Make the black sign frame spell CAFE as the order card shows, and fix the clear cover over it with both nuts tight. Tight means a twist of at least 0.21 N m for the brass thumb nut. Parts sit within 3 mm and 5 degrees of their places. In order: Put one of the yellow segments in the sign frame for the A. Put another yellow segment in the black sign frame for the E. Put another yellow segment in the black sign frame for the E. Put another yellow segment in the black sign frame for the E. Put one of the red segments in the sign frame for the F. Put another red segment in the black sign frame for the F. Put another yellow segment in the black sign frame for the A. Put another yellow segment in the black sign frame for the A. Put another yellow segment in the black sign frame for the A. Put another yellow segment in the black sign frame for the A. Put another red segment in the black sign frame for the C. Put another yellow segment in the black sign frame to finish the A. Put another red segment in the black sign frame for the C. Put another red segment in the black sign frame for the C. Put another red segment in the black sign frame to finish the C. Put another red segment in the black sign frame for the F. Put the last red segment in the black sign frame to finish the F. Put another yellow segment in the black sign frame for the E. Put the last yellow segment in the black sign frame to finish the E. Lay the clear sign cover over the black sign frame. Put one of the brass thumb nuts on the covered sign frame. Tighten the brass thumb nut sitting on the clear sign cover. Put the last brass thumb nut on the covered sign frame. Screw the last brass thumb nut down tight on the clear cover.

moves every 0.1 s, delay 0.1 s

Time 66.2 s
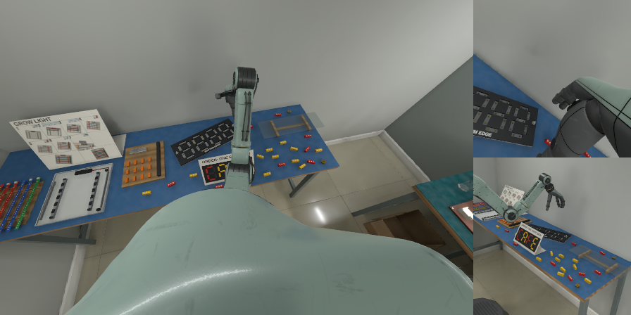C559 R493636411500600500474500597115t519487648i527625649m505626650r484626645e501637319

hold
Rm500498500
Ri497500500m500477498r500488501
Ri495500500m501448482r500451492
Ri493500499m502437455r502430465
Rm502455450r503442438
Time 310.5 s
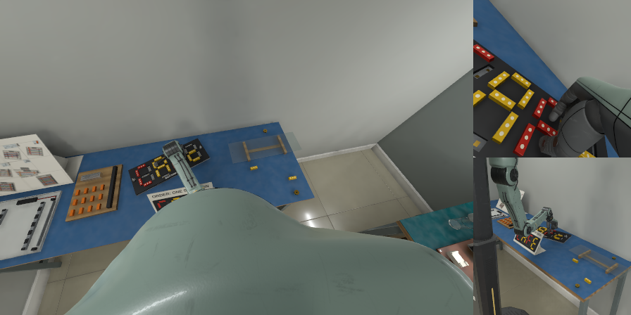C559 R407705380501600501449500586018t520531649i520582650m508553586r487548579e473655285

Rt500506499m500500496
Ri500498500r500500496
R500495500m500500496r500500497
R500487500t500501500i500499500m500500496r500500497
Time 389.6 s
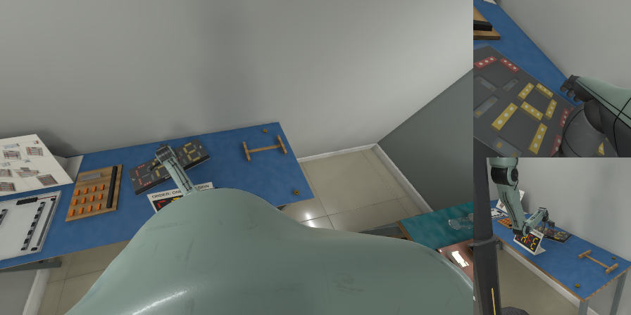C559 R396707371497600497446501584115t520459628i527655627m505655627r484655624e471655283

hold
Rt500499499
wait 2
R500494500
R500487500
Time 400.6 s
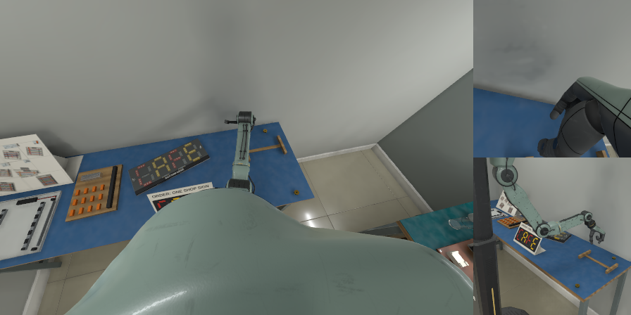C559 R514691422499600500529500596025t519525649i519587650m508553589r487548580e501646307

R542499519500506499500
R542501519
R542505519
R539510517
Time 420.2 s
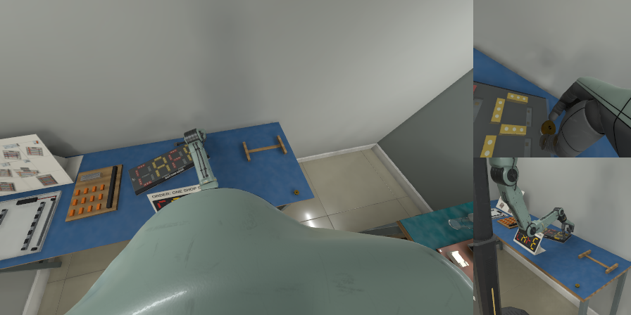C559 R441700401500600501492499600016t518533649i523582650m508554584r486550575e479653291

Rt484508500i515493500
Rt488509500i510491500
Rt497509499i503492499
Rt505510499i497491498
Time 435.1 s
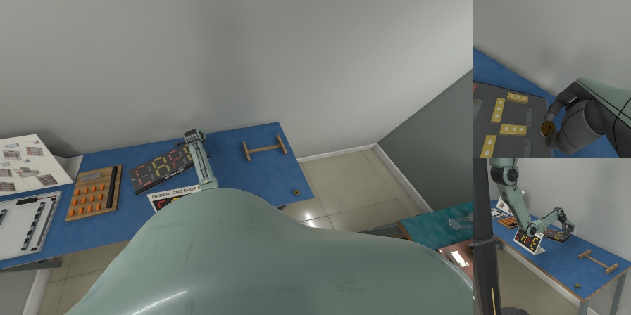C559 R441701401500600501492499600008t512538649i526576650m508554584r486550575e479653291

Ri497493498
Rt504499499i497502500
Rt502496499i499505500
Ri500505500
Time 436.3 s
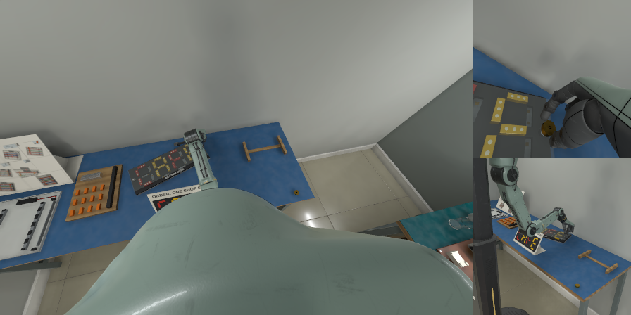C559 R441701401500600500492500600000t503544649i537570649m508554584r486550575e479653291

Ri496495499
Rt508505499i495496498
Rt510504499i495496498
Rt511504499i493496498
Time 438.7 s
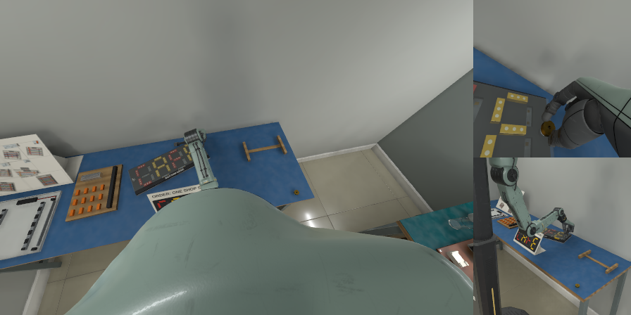C559 R441701401500600501492499600003t507541649i533573650m508554584r486550575e479653291

Rt511506498i493495498
Rt511507498i494494498
Rt510508498i495493498
Rt508509497
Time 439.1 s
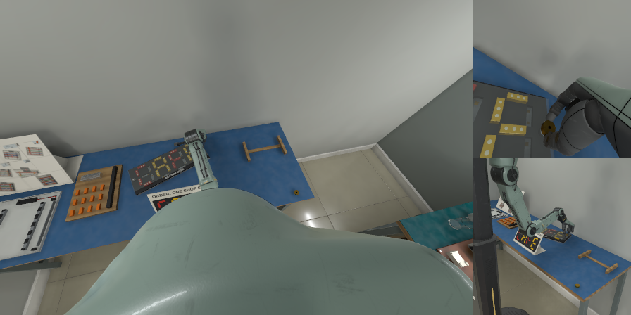C559 R441701401500600501492499600009t514538649i525576650m508554584r486550575e479653291

Rt503498499i498503500
Rt501496499i499505500
Rt500496500i501505500
Rt494499500i507502500
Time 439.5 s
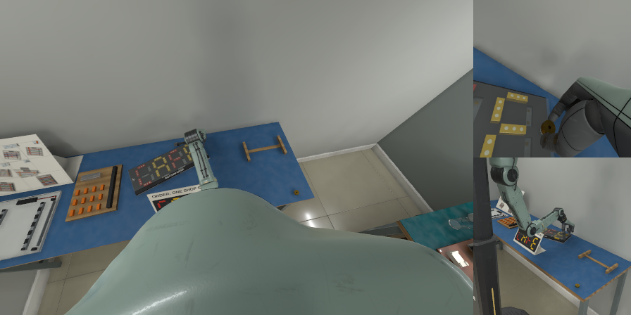C559 R441701401500600501492499600013t519535648i521579650m508554584r486550575e479653291

Rt487503500i513497500
Rt484508500i515493500
Rt488509500i510492500
Rt497509500i503492499
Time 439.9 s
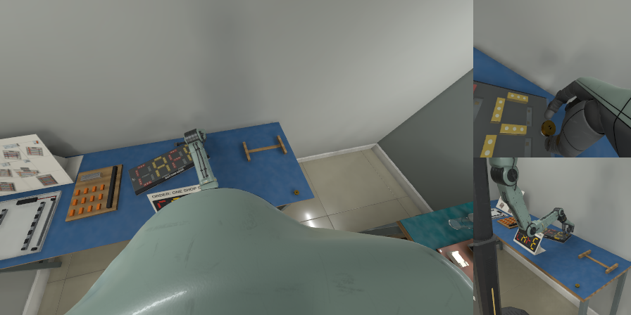C559 R441701401500600501492499600009t504538649i536577650m508554584r486550575e479653291

Rt505509499i497491498
Rt508509499i495491498
Rt508505500i496495499
Rt508504500i496496499
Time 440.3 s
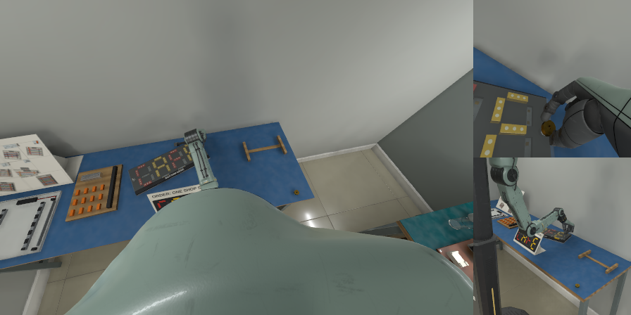C559 R441701401500600501492499600000t504545649i536570649m508554584r486550575e479653291

Rt509504499i496496498
Rt510504499i495496498
Rt511504499i494496498
Rt512505498i493496498
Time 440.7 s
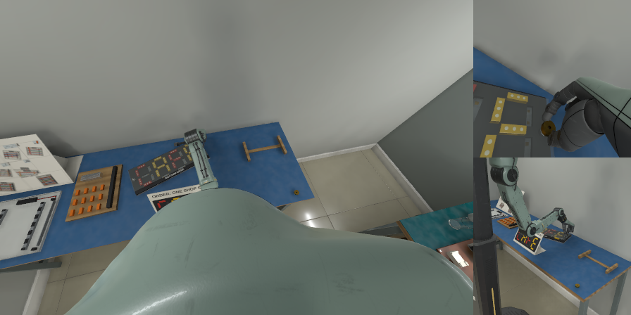C559 R441701401500600501492499600004t508541649i532573649m508554584r486550575e479653291

Rt512506498i493495498
Rt511508498i493494498
Rt510509498
Rt505500500i497502500
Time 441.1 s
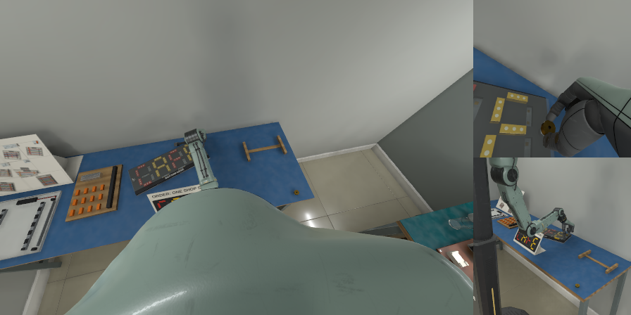C559 R441701401500600501492499600010t516536649i522577650m508554584r486550575e479653291

Rt503497499i499504499
Rt501496499i500505499
Rt496498500i504503500
Rt489501500i511499500
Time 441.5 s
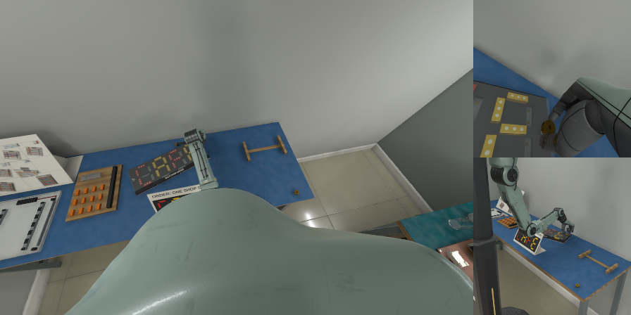C559 R441701401500600501492499600016t520533649i521582649m508554584r486550575e479653291

Rt484506500i515494500
Rt485509500i513492500
Rt493509500i506492500
Rt502510499i499492499
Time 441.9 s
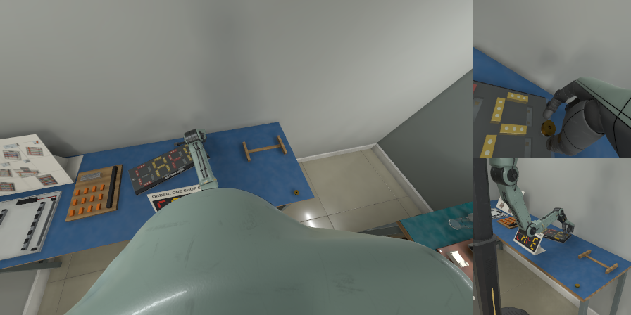C559 R441701401500600501492499600007t501539649i538575649m508554584r486550575e479653291

Rt508510499i495490498
Rt509506500i495493499
hold
Rt508505499i495495498
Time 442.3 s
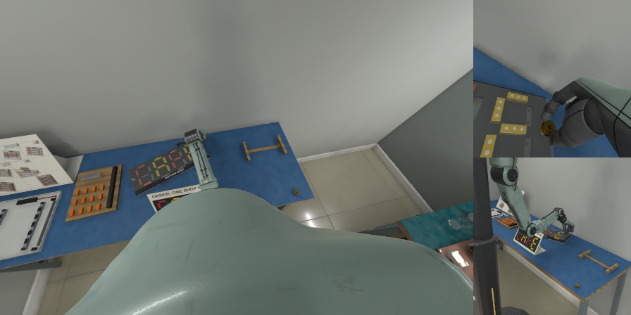C559 R441701401500600501493499600000t504544649i536571649m508554584r486550575e479653291

Rt510504499i495496498
Rt511504498i494496497
R500500500t512505498i493496497
Rt513506498i493495498
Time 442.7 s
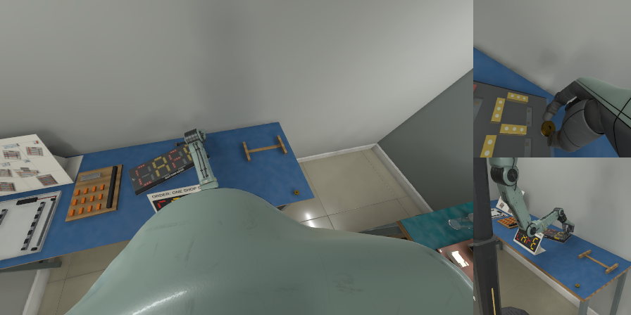C559 R441701401500600501492499600005t507540649i532573650m508554584r486550575e479653291

Rt512507498i493494498
Rt511509498
Rt505501500i496500500
Rt503498500i499503500
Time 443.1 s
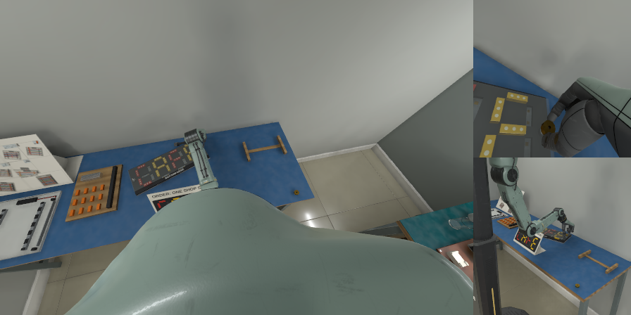C559 R441701401500600501492499600011t518536649i522577650m508554584r486550575e479653291

Rt501496499i499505499
Rt499497499i502503499
Rt492500500i508501500
Rt486505500i514496500
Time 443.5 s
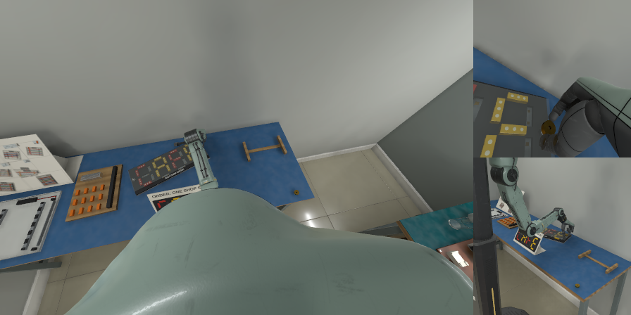C559 R441701401500600501492499600017t518533648i522582649m508554584r486550575e479653291

Rt485509500i515492500
Rt490509500i509491500
Rt498509500i501492500
Rt505509499i496491498
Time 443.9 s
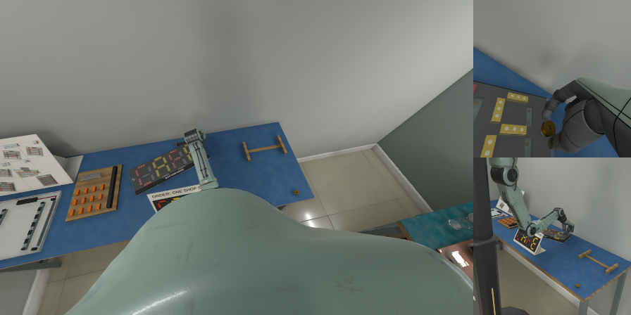C559 R441701401500600501492499600004t501541649i538574649m508554584r486550575e479653291

Rt508509499i495491498
Rt509505500i496495499
hold
Rt509504499i495496498
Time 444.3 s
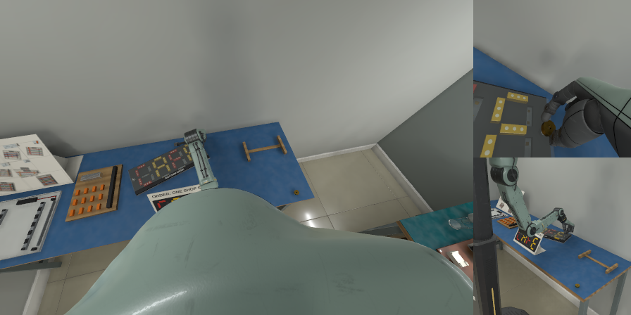C559 R441701401500600501492499600000t504543649i535571650m508554584r486550575e479653291

Rt510505499i495496498
Rt511505498i494496497
Rt511506498i494496497
Rt511506498i494495498
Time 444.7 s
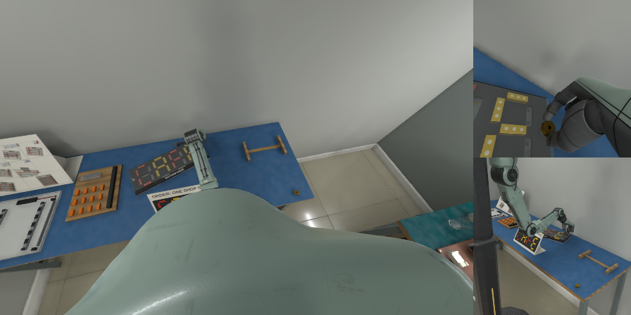C559 R441701401500600501492499600006t510540649i530574649m508554584r486550575e479653291

Rt510507498i495494498
Ri496493498
Rt503499500i498502500
Rt501496499i500505500
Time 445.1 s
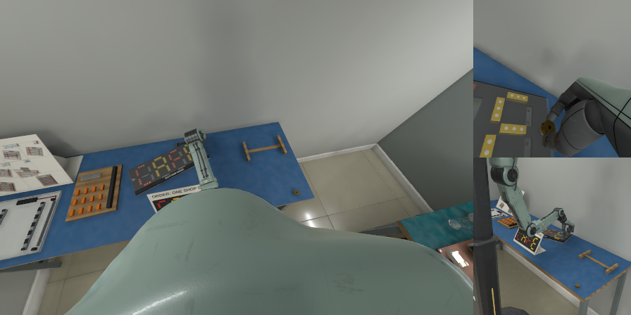C559 R441701401500600501492499600010t517537649i523577649m508554584r486550575e479653291

Rt500496499
Rt495498500i505502500
Rt489502500i510498500
Rt486507500i513494500
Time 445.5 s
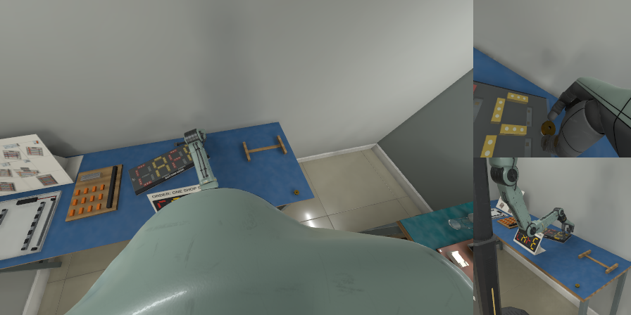C559 R441701401500600501492499600016t516533648i524581649m508554584r486550575e479653291

Rt489509500i511493500
Rt496509500i504493500
Rt504509500i498492499
Rt508510499i494490498
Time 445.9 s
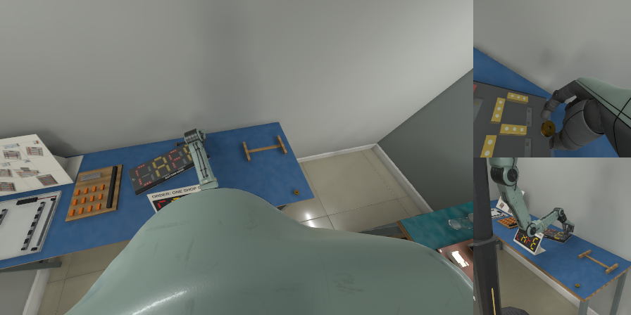C559 R441701401500600501492499600002t502543649i538573649m508554584r486550575e479653291

Rt509506500i496494499
hold
Ri497495498
Rt507505499i497495498
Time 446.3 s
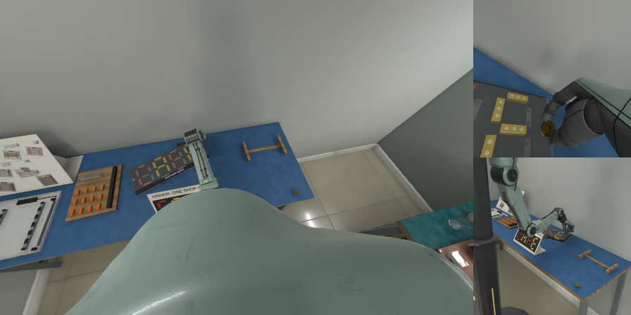C559 R441701401500600501492499600000t505544649i535570650m508554584r486550575e479653291

Rt507505499
Ri497495498
Rt508505499
Ri497495498
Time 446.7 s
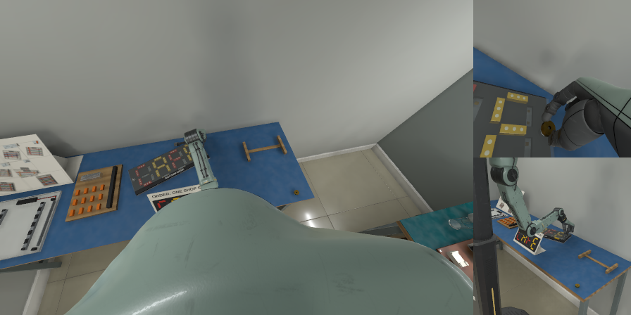C559 R441701401500600501492499600001t506543649i534571650m508554584r486550575e479653291

Ri497495498
Rt505508499i498494498
Rt502504500i500498499
Rt498499500i503503500
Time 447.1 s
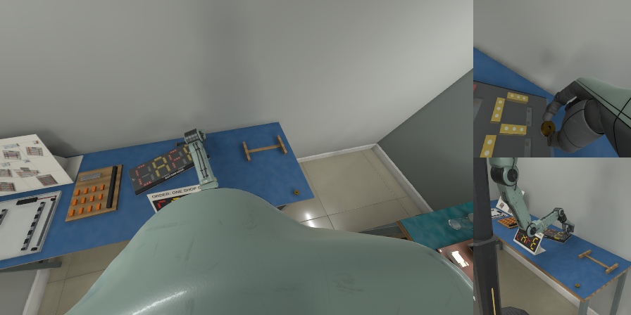C559 R441701401500600501492499600003t507541649i532572649m508554584r486550575e479653291

Rt497497500i503504500
Rt501495500i500505500
Rt507494500i494506500
Rt512494500i488506500
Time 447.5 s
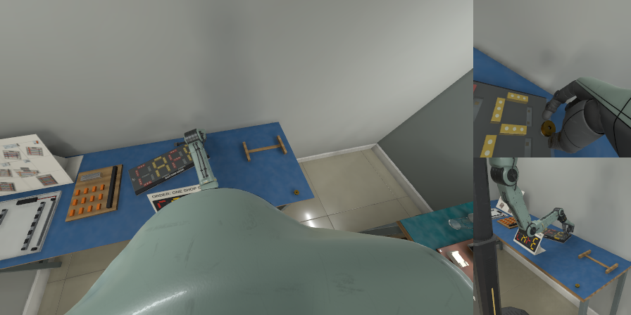C559 R441701401500600501492499600008t505539649i535576649m508554584r486550575e479653291

Rt512495500i488504500
Rt499500500i501499500
Rt502498500i497499501m500498505r500499503
Rt503498500i496499501m500499505r500498505
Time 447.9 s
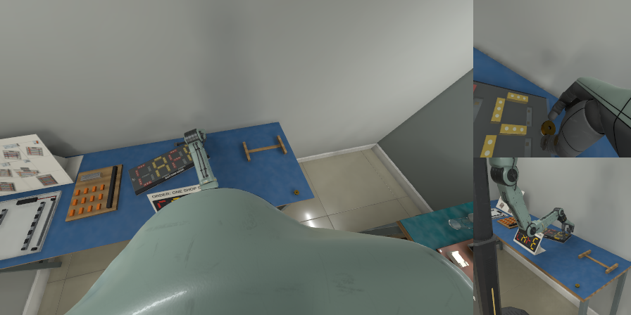C559 R441701401500600501492499600015t514533649i526581650m508554584r486550575e479653291

Rt505504500i494502500m500499505
Rt502507500i498498500
Rt501506500i500494500
Rt501500500
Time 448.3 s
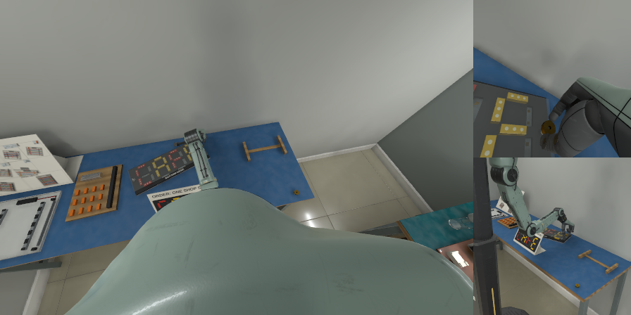C559 R441701401500600500492500600012t519536649i520581650m508553590r486548580e479653291

Ri501493499
Rt501506499i501495499m500500499r500500499
Rt501511497i501493498m500500496r500500497
Rt501512497i501493498r500500496
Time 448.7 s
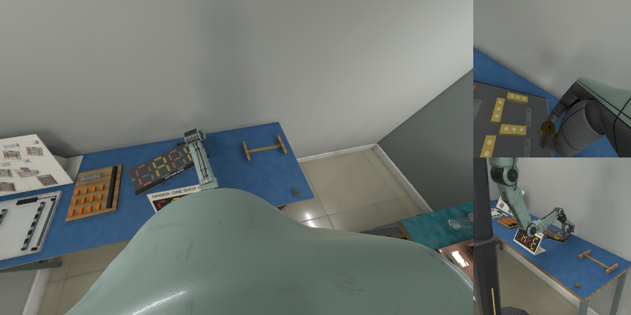C559 R441701401500600501493499600011t519536649i521577651m508553589r486548579e479653291

Ri501492498m500500496
Rt500509498m500500496r500500496
Rm500500496
Rm500500496r500501497
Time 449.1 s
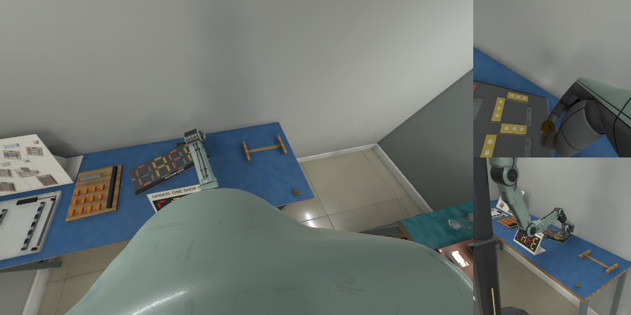C559 R441701401500600501493499600010t519537649i520577650m508553583r486548574e479653291

Rm500500496r500501497
hold
Rm500500497r500501497
hold
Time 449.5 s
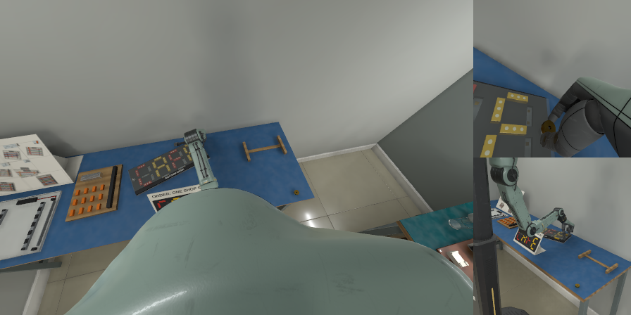C559 R441701401500600501493499600010t519537649i520577650m509553579r486549571e479653291

Rm500501497r500501498
hold
Rr500502498
hold
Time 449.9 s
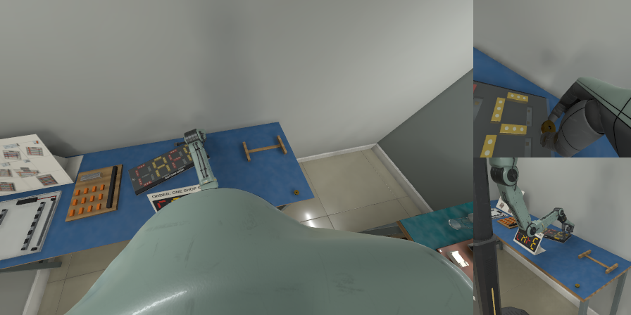C559 R441701401500600501493499600010t519537649i520577650m509554576r486551568e479653291

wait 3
Rt501505499i501495499m500500501r500500501
Rt500497500i500503500m500500502r500499502
Rt499495500i501505500m500500503r500499503
Rt493497500i506503500m500500503r500499503
Rt487502500i512498500m500500503
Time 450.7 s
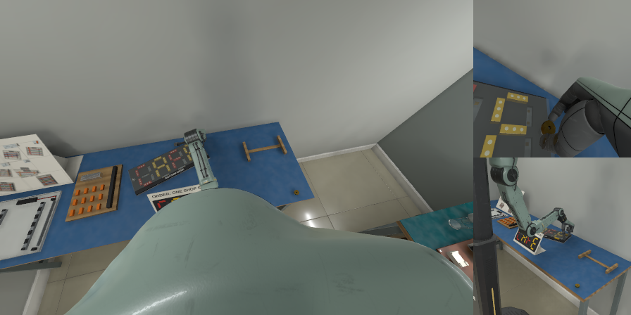C559 R441701401500600501492499600016t517533649i523581650m509554579r486551570e479653291

Rt484507500i515493500m500500503r500500502
Rt488509500i511491500
Rt496509500i504492500r500500502
Rt504510499i498491498m500500501
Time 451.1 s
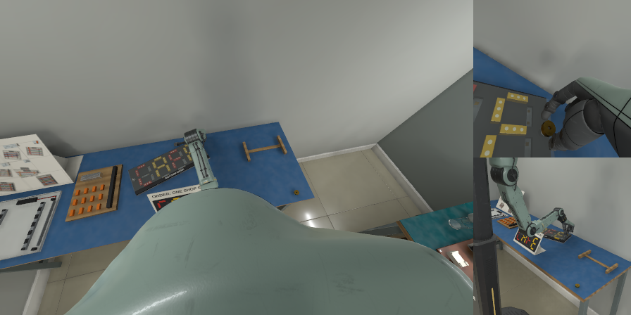C559 R441701401500600501492499600004t501541649i538572651m509554581r486551572e479653291

Rt508510499i495491498
Rt508506500i495494498m500499501
Rt508505500
Rt508504500i495495498m500500501r500500501
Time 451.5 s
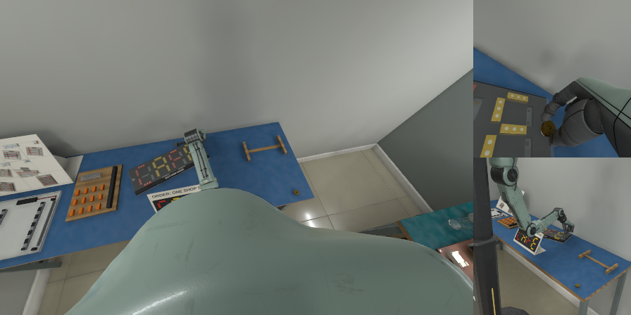C559 R441701401500600501493499600000t504544649i535570650m509553583r486551573e479653291

Rt510504499i495496498
Rt511504499i493496498
Rt512505498i493496498
Rt512506498i493494498
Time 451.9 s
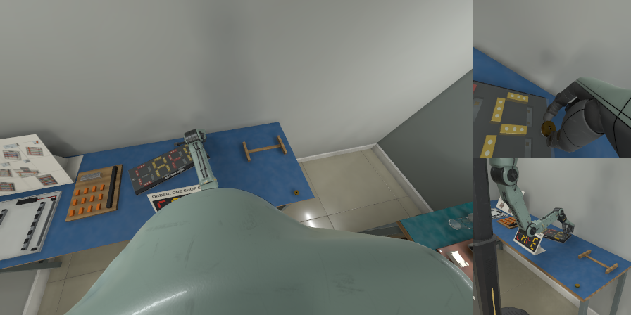C559 R441701401500600501492499600007t509539649i528575651m509553583r486551574e479653291

Rt512508498i494493498
Rt510509498
Rt504500499i497501499m500500501
Rt502497499i499503499
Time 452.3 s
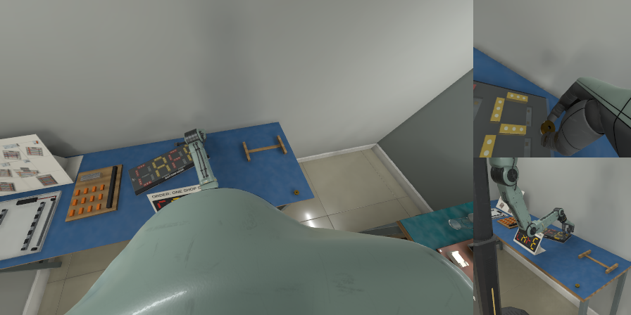C559 R441701401500600501492499600011t518536650i521578651m509554583r486551574e479653291

Rt501496500i500504500
Rt497497500i504503500
R500500500t490501500i510499500
Rt484506500i514495500
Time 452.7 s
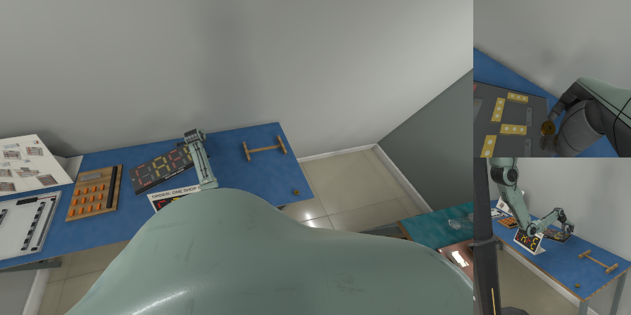C559 R441701401500600501492499600016t517532649i523582651m509554584r486551574e479653291

Rt485509500i513492500
Rt493509500i507492500
Rt502509500i500491499
Rt507510499i495490498
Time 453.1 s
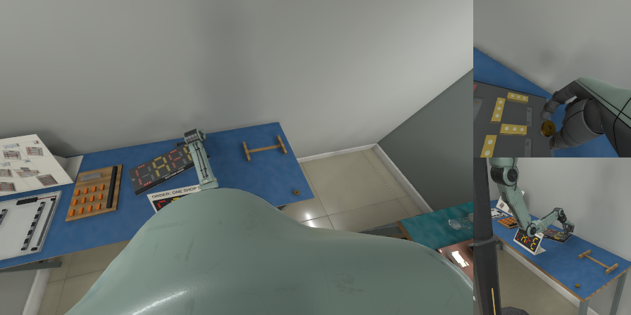C559 R441701401500600501492499600001t502542649i537571650m509554584r486551574e479653291

Rt508509499i495491498
Rt508505500i496495499
Rt509504500i496496498
Rt510504500i495496498
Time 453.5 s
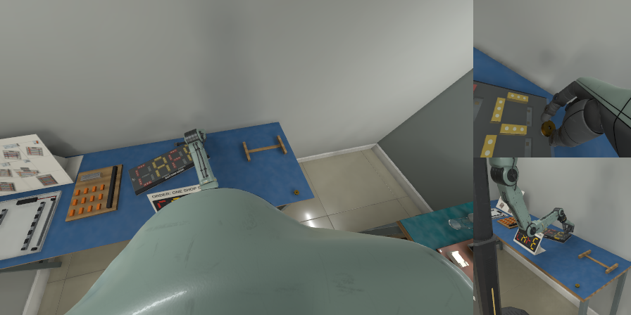C559 R441701401500600501492499600000t505543649i534571651m509554584r486551574e479653291

Rt510504499i494496498
Rt511505498i493496498
Rt511506498i493495498
Rt511507498i494494498
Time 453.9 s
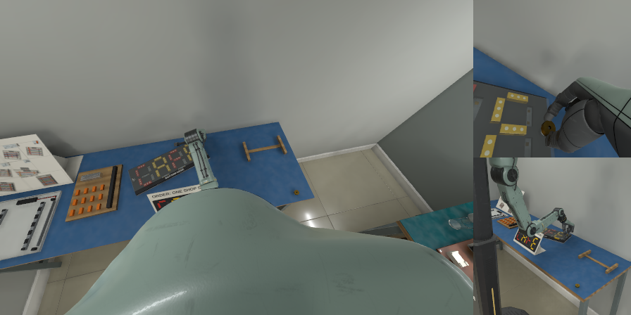C559 R441701401500600501492499600007t512538649i527575651m509554584r486551574e479653291

Rt510508498i495493498
hold
Rt503498499i498503499
Rt501495499i499506499
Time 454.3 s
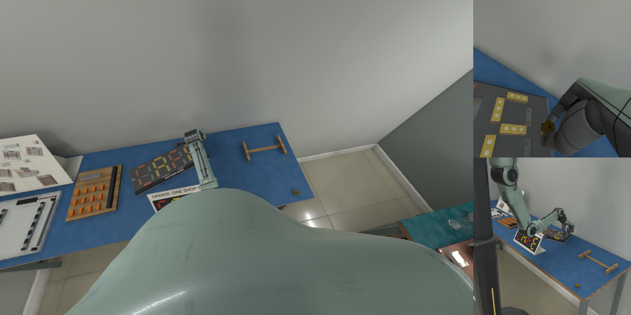C559 R441701401500600501492499600010t518537650i521577651m509554584r486551574e479653291

Rt499496500i502505500
Rt492499500i507502500
Rt486504500i513496500
Rt484508500i515492500
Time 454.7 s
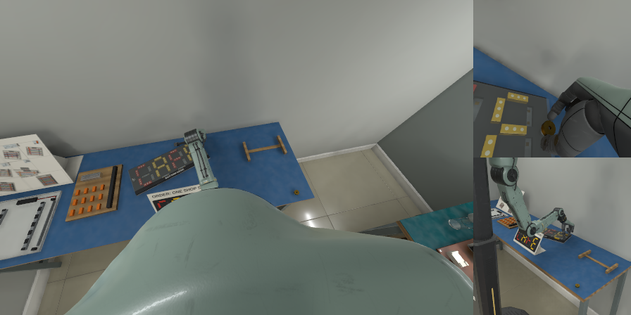C559 R441701401500600501492499600016t514533649i526581650m509554584r486551574e479653291

Rt490509500i510491500
Rt498509499i502492499
Rt505510499i496491498
Rt508509499i495491498
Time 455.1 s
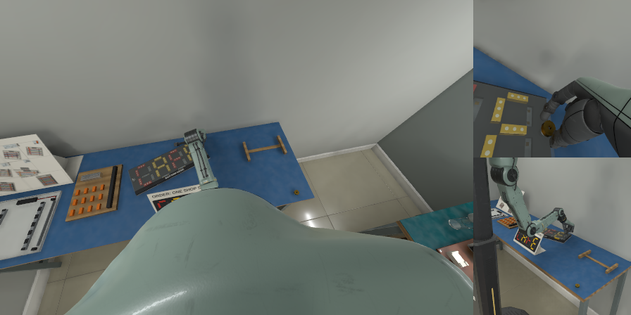C559 R441701401500600501492499600000t503544649i536570650m509554584r486551574e479653291

Rt508505500i496494499
Rt508504500i496495499
Rt509504500i495496499
Rt510504499i494497498
